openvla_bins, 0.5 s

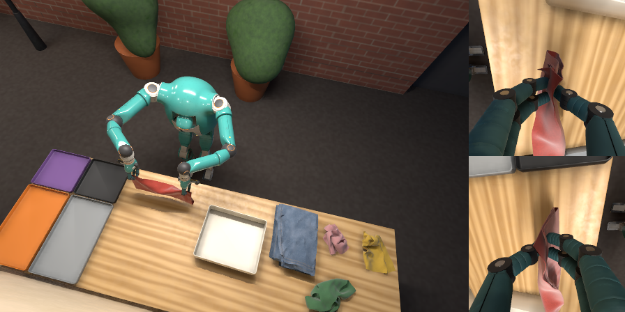R -602 123 1546, -10 64 76, 20 -74 64, 0, tips 0 -11 147, 12 7 148, -12 6 148. L -294 214 1577, -9 62 78, -21 75 -62, 0, tips 0 15 145, 12 -4 146, -12 -1 146. Base. Camera 2483, 5 -48 -87

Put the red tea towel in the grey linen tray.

119 150 106 118 88 106 0 128 128 128 128 128 128 128 128 128 122 102 132 128 102 104 0 128 128 128 128 128 128 128 128 128 128 128 128
